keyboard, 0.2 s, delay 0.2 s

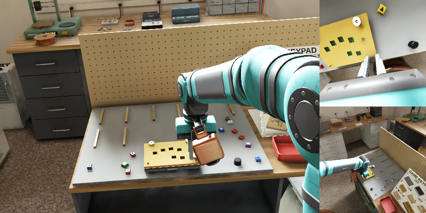R 69 616 799, -1 100 0, 100 1 2, 17. Base. Camera 1412, -3 49 87, 100 6 0

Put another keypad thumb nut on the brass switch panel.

> f2 w1 x4
